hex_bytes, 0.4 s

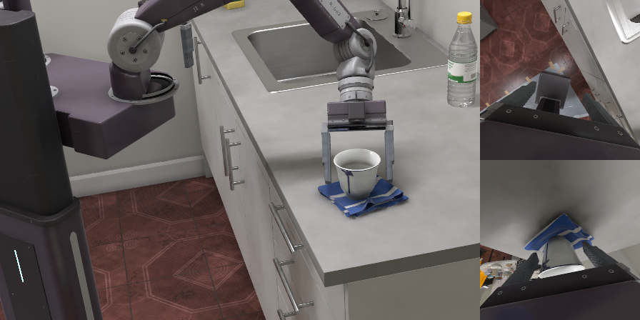R 163 746 1343, -7 75 -66, 99 -1 -12, 104. L -231 659 1847, 0 100 0, 83 0 -55, 110. Camera 787, -4 46 89, 100 9 0

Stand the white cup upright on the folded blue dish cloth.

7B6800658800800800048800800800800800800000
